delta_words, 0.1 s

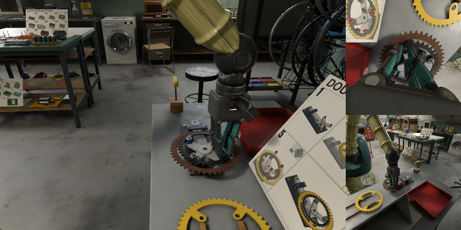R 129 345 466, 0 100 0, -98 0 -18, 17. Base. Camera 1312, 0 48 87, 100 0 0

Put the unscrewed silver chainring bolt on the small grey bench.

R right 7 up 1 away 1 cw 29 B500500500
